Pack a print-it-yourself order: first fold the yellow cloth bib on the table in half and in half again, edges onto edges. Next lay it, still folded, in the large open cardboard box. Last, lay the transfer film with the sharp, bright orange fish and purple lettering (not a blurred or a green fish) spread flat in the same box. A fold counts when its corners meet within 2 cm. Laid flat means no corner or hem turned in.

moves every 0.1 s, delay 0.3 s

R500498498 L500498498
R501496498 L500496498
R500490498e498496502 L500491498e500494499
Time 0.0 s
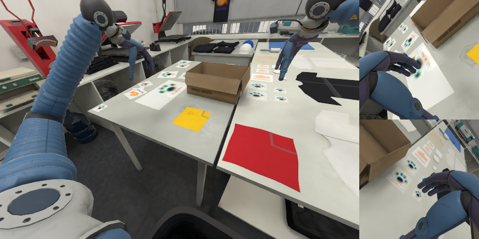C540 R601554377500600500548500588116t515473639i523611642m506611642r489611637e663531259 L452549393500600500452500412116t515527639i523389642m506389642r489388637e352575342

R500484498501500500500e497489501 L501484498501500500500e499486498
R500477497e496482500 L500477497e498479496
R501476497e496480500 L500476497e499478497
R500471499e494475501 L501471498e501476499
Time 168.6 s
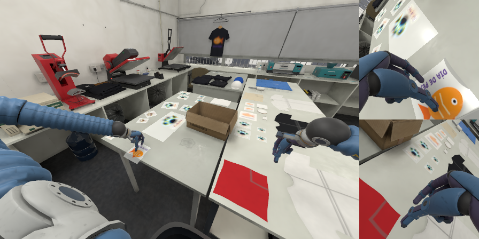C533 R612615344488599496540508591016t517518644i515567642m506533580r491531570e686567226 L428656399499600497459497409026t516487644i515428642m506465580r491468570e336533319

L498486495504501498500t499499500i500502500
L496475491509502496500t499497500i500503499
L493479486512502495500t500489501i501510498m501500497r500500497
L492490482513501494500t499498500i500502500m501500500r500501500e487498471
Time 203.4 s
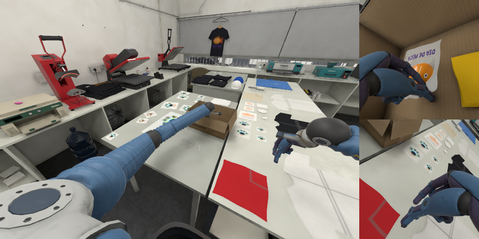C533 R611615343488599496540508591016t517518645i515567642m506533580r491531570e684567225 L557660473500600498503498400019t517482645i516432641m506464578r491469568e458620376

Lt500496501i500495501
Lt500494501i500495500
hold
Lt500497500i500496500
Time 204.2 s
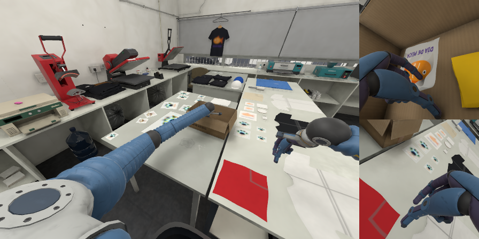C533 R611615343488599496540508591016t517518644i515567642m506533580r491531570e684567225 L557660473500600498503498400041t515498643i515418642m506466581r491469570e458620376

Li499499501
L499494500
L498487501499501500500i500499500
L497475507497506500500i500501500
L495469512495512501500
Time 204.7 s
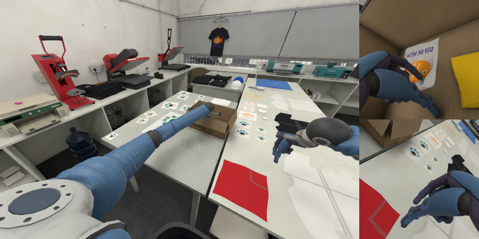C533 R611615343488599496540508591016t517518644i515567642m506533580r491531570e684567225 L557660473500600498503498400041t516497643i514417643m506466581r491469570e458620376

L490475517495516501500i500502500
L486486520495517500500
L485494519496515500500
L488496515498511500500
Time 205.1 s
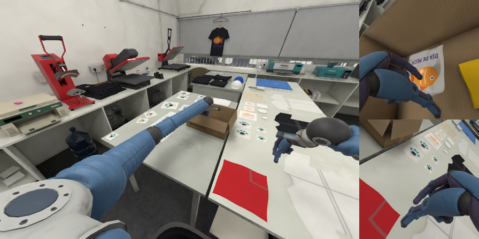C533 R611615343488599496540508591016t517518644i515567642m506533580r491531570e684567225 L555650478498600492488492401041t516497643i514418643m506466581r491469570e459613379

L493498508499506500500
L497497502
hold
L499498499
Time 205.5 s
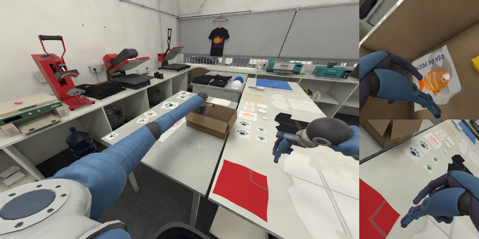C533 R611615343488599496540508591016t517518644i515567642m506533580r491531570e684567225 L550649484496599488472488405040t516497643i515419643m506466581r491469570e459609380

Lt499500500i500501500
L501500499501497500500t499496501i500505500
L504501499502493499500t499492501i500508500
L506502498502491499500t500489501i501510500e510499500
L506502498502490500500t500489501i501510500
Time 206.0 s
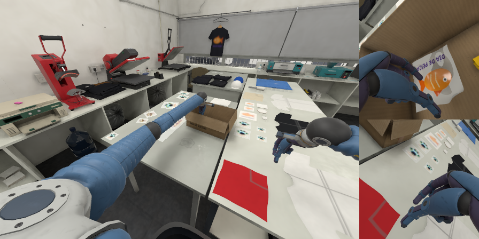C533 R611615343488599496540508591016t517518644i515567642m506533580r491531570e684567225 L550649484496599489472488405040t515498643i515420643m506466581r491469570e459609380

L506502499502489500500t499489500i500510499
L507503498502489500500t499489500m500501500
L507503498502490500500t499495500i500506500
L507502498502490500500t499495500
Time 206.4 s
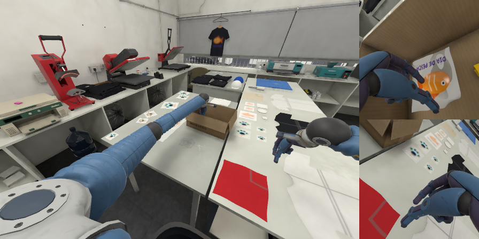C533 R611615343488599496540508591016t517518644i515567642m506533580r491531570e684567225 L553650484498600491485491402024t516487644i515432643m506465581r491469570e461609380

L504504499502492500500t499496500i500503499
L501506499t499484500i501512495m500501497r500500497
L499509499t499498500i500501500m500501500r499500500
L499510500t499495500i500504500m500501500r499500500
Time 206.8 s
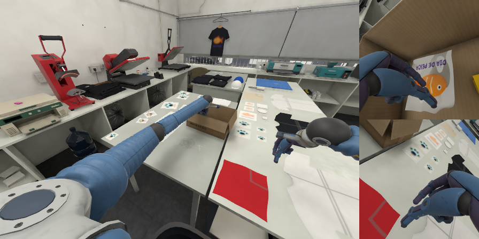C533 R611615343488599496540508591016t517518645i515567642m506533580r491531570e684567225 L556652484499600493500493400014t516481645i515439642m506465580r491469570e465610379

L499510500t498504499i499495502r500500502
L499510499t499502500
L499507496
L498502492
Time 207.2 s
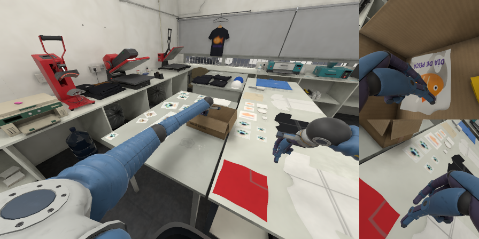C533 R611615343488599496540508591016t517518644i515567642m506533580r491531570e684567225 L557657484499600494502494400005t516475645i516444641m506465580r491469570e466612378

L498498490
L498498490
L499499490
L499499490
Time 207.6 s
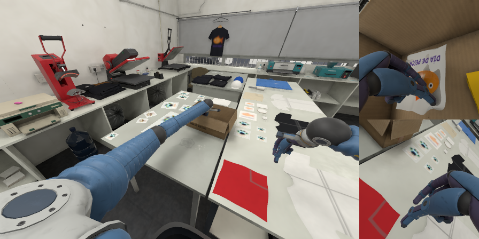C533 R611615343488599496540508591016t517518644i515567642m506533580r491531570e684567225 L556660482499600494502494400010t516477645i515441642m506465580r491469571e464614377

L499498489
L499498490
L499499492
L499501496
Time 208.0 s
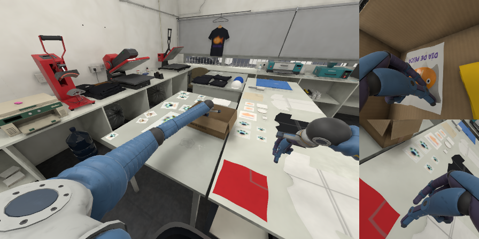C533 R611615343488599496540508591016t517518644i515567642m506533580r491531570e684567225 L557660478499600494502494400010t516477645i515441642m506465580r491469571e462617377

hold
L499500499
hold
Lt499495500i501505499m501500499r500500498
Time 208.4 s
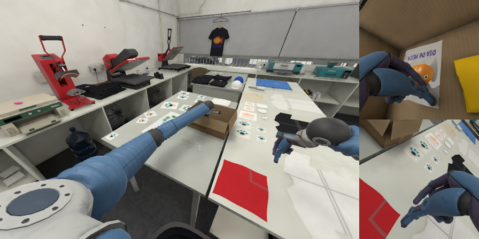C533 R611615343488599496540508591016t517518644i515567642m506533580r491531570e684567225 L557660475499600494502494400010t516477645i515441642m506465580r491469571e461618376

Lt499490500i501509497m501500496r500500496
Lt499500500i500499501m500501501r500500501
Lt498503500m500501501r500500502
Lt498500499i499498502
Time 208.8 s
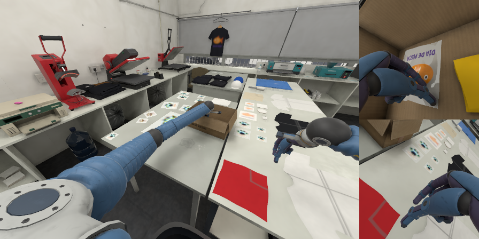C533 R611615343488599496540508591016t517518644i515567642m506533580r491531570e684567225 L557660475499600494502494400007t516476645i516443641m506465580r491469570e461618376

Lt498493500i500506498
L499500500499500499500t500480499i502517493m501500496r500499497
Lt501469497i503525488r500500496
L499499500500500500500t499503500i499494503m500501500r500501500
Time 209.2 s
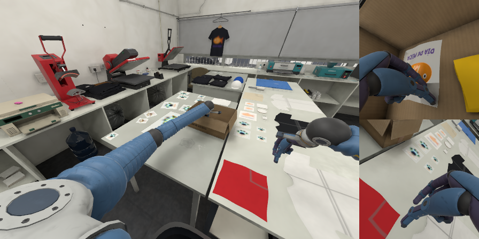C533 R611615343488599496540508591016t517518644i515567642m506533580r491531570e684567225 L557660475499600494502494400007t516475645i515443642m506465580r491469571e461618376

Lt498508499r500501503
Lt497510499
Lt497507499m500501501
L498499499
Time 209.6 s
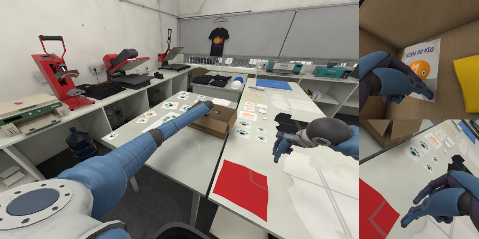C533 R611615343488599496540508591016t517518644i515567642m506533580r491531570e684567225 L557660475500600493502493400000t517467645i515450640m506465579r491469569e461618376

Li499497501
Lt497502499
Li499497501
L499497499t497501499
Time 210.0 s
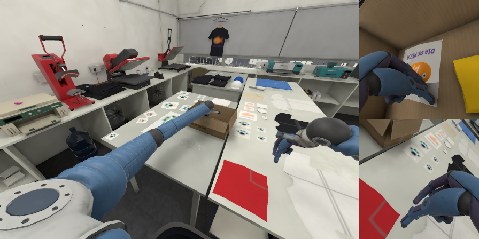C533 R611615343488599496540508591016t517518644i515567642m506533580r491531570e684567225 L557660475500600493502493400004t516475644i516446642m506465580r491469571e461618376

L498492499i499496501
L498484501500501500500t498500500e502491504
L496474505499507500500t499499500i500500499e501485508
L493470509497512500500t500499500e500482508
L489478513497515500500i500501500
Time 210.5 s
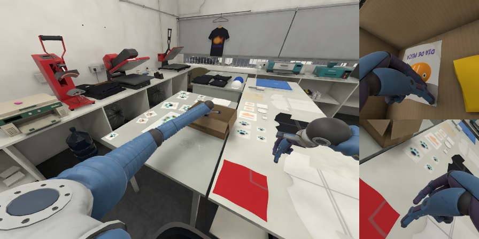C533 R611615343488599496540508591016t517518644i515567642m506533580r491531570e684567225 L557659475500600493501493400005t515474644i515443643m506465580r491469571e460616377

L486488514498516500500
L486494512498514500500
L489497508498511500500i500501500
L495498504
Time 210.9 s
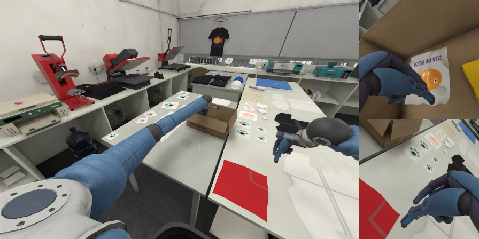C533 R611615343488599496540508591016t517518645i515567642m506533580r491531570e684567225 L554649479498599490484490402005t516474644i515443642m506465580r491469571e458610380

L498498501
hold
hold
L494492500500504500500
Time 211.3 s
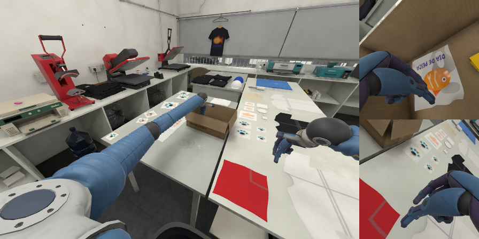C533 R611615343488599496540508591016t517518644i515567642m506533580r491531570e684567225 L550649483496599488471488405005t516474644i515444642m506465580r491469571e457609380

L488486501500508500500
L482480503500512500500
L480477504499514500500
L479475504499515500500
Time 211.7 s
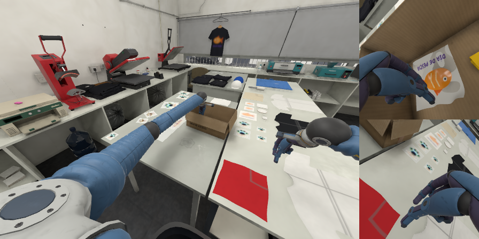C533 R611615343488599496540508591016t517518644i515567642m506533580r491531570e684567225 L548646483495599489466488407005t516474644i515444642m506465580r491469571e455608381

L480476504499515500500
L484481503499512500500
L489486502499508500500
L494492500500504500500
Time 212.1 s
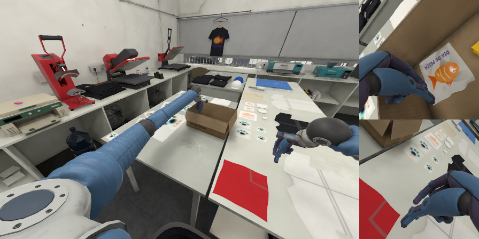C533 R611615343488599496540508591016t517518644i515567642m506533580r491531570e684567225 L540637485492599489447487416005t516474644i515444642m506465580r491469571e449604382

hold
L499498499
hold
L501499499500499500500t499501500i500498500
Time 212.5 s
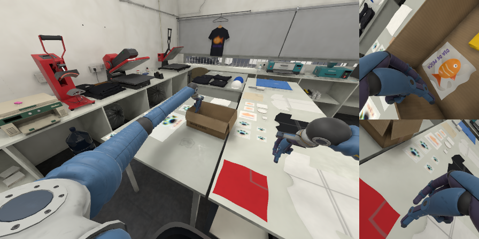C533 R611615343488599496540508591016t517518644i515567642m506533580r491531570e684567225 L537634485491599490441486421005t516474644i515444642m506465580r491469571e447603383

L507504497501493500500t499503500i500496500
L514510496501486499500
L520515495502481499500
L522517494503478499500e519508497
L524518493503476499500
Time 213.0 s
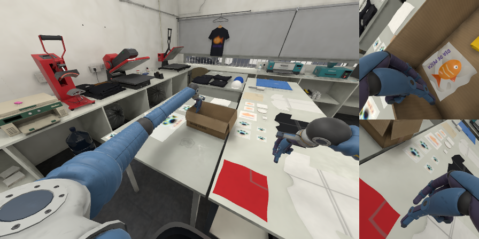C533 R611615343488599496540508591016t517518644i515567642m506533580r491531570e685567225 L540636485493599489449487415009t516476644i515441642m506465580r491469571e449604382

L524519494503476499500
L524525493503477500500
L521530493503479500500
L514530494502486500500
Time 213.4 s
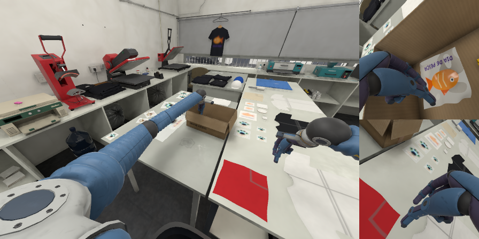C533 R611615343488599496540508591016t517518644i515567642m506533580r491531570e684567225 L550645483498600491480491402009t516477644i515440642m506465580r491469571e457608381

L505526494501494500500
L499516491
L498507488
L499502490
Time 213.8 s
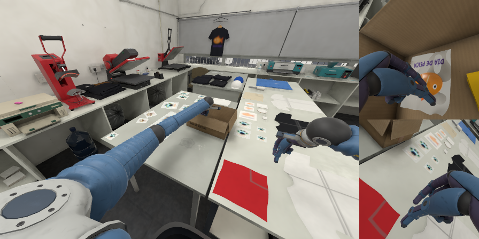C533 R611615343488599496540508591016t517518644i515567642m506533580r491531570e684567225 L557657481500600493502493400009t516477644i515440642m506465580r491469571e464613378

L499502495
hold
L499500499
hold
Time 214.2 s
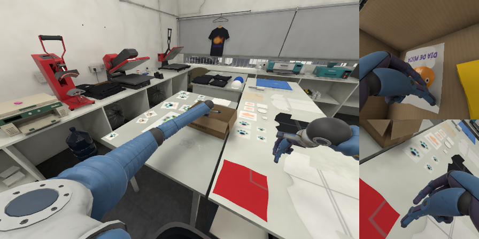C533 R611615343488599496540508591016t517518644i515567642m506533580r491531570e684567225 L557660477500600494502494400009t516477644i515440642m506465580r491469571e462616377

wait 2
Lt499497500i500503500
L499500499499500500500t499495500i500505498
Lt500482500i502516494m500500497r500499497
Lt500470497i503525488m501500496r500500496
L498499500t501468496i503524489m501500496r500500496
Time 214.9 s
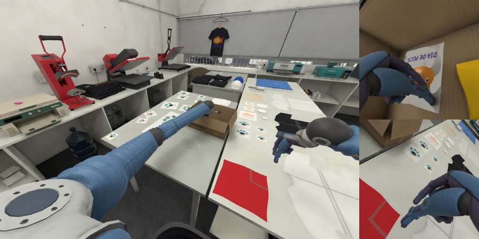C533 R611615343488599496540508591016t517518644i515567642m506533580r491531570e684567225 L557660477500600494502494400008t516476644i515441642m506465580r491469571e463616377

Lt498507499i498491505m500501502r500500502
Lt498510499m500501502
Lt498511499
Lt498507499i500497501m500501501r500500501
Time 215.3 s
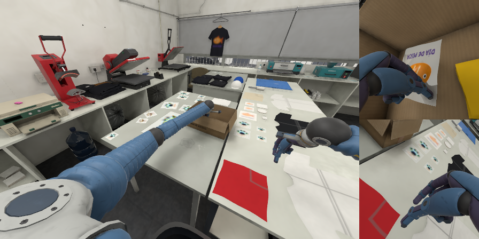C533 R611615343488599496540508591016t517518644i515567642m506533580r491531570e684567225 L557660477500600493502493400000t517464645i516453638m507464578r491469567e463616377

hold
Lt497505499
hold
L499493500i500498500
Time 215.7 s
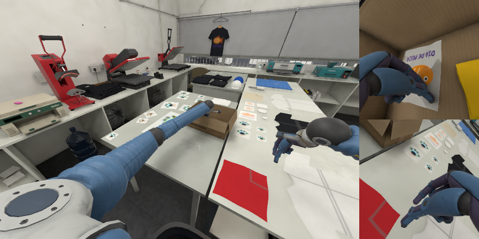C533 R611615343488599496540508591016t517518644i515567642m506533580r491531570e684567225 L557660477500600493502493400003t516473644i515446642m506465580r491468570e463616377

L498486500500501500500e502492504
L496476503499505500500t498501499
L493471506498511500500t499499500i499500500
L490476508497515500500
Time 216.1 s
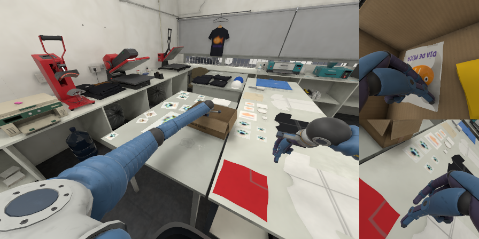C533 R611615343488599496540508591016t517518644i515567642m506533580r491531570e684567225 L557659477500600493501493400004t515474644i515445642m506465580r491468570e462615377

L487485510497517500500
L486493510498515500500t499499500
L489497508498511500500
L494498504499506500500
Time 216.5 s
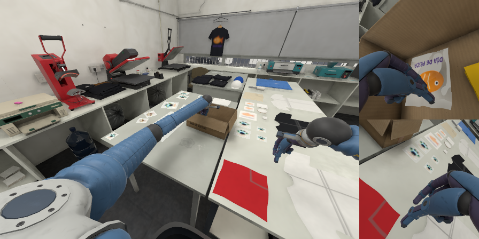C533 R611615343488599496540508591016t517518644i515567642m506533580r491531570e684567225 L554649480497599490485490402004t516473644i515444642m506465580r491468570e459610380

hold
hold
hold
L498485498499502500500t499504500i500496500
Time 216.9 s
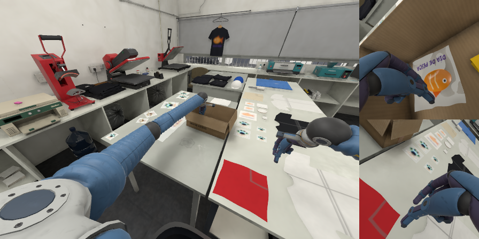C533 R611615343488599496540508591016t517518644i515567642m506533580r491531570e684567225 L551649483496599489471488405004t516473644i515444642m506465580r491468570e458609380

L498470497499504500500t499508500i500492500
L498455497498505500500t499511500i500490500
L498448495497505501500t499511499i500489500e505475508
L497444494497506501500t499512499i500490500e504471509
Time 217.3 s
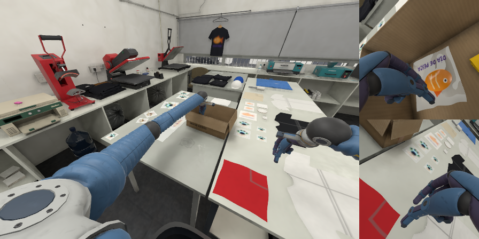C533 R611615343488599496540508591016t517518644i515567642m506533580r491531570e684567225 L550643482495599488469487406009t516476644i515440642m506465580r491468570e457606381

L495445491497506501500t499513499i500489500
L493445488497506501500t498512499i500491500
L492447485497506501500i500495500
L490449481496505502500
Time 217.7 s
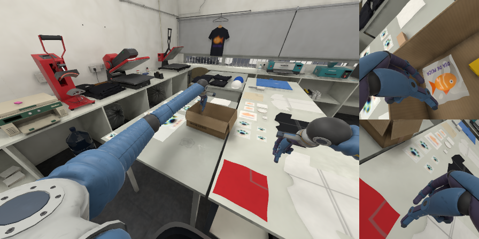C533 R611615343488599496540508591016t517518644i515567642m506533580r491531570e684567225 L549621480493599485461483409028t516489644i515426642m506466581r491468570e456596385

L488451480496504502500
L489461483497503501500
L492473487498502501500
L496486492498501501500
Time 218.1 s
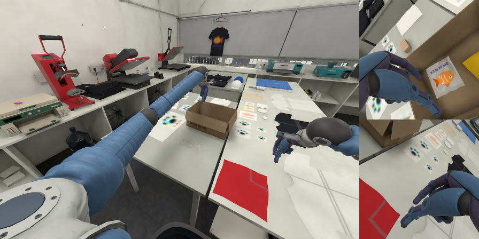C533 R611615343488599496540508591016t517518644i515567642m506533580r491531570e684567225 L545600472489598481455478414038t515496643i515421642m506466580r491468570e454589387

hold
hold
hold
hold
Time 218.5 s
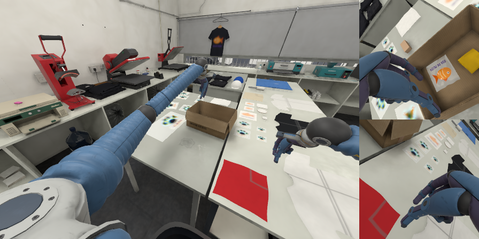C533 R611615343488599496540508591016t517518644i515567642m506533580r491531570e684567225 L544593469488597479453476415038t515496643i515421642m506466580r491468570e453586387

hold
hold
hold
hold
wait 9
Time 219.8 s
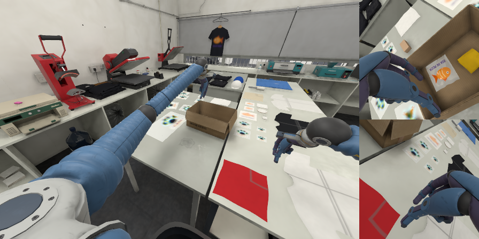C533 R611615343488599496540508591016t517518644i515567642m506533580r491531570e684567225 L544593469488597479453476415038t515496643i515421642m506466580r491468570e453586387

done
